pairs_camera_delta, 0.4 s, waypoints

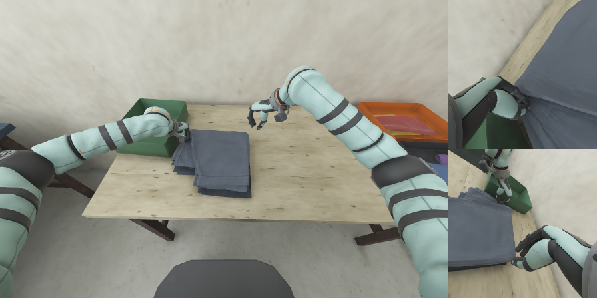R 113 -83 530, 0 64 77, -71 -54 45, 10, tips 13 28 105, 18 51 105, 4 51 105. L -165 -38 648, 0 64 77, -29 74 -61, 0, tips 13 -37 103, 17 -44 104, 4 -44 104. Base. Head 0 40. Camera 1320, 0 -64 -77

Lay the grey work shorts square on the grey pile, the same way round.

R: position x=+0 y=+0 z=+0 grip=+1 thumb thumb_x=+1 thumb_y=+0 thumb_z=-1 index index_x=+0 index_y=+0 index_z=+0 middle middle_x=+0 middle_y=+0 middle_z=+0 | L: position x=-2 y=-2 z=+2 rotation rx=+0.2 ry=+0.0 rz=+0.1 thumb thumb_x=+0 thumb_y=+4 thumb_z=+2 index index_x=+0 index_y=-2 index_z=+1 middle middle_x=+0 middle_y=-2 middle_z=+2 | base forward=+0 left=+0 turn_left=+0.0
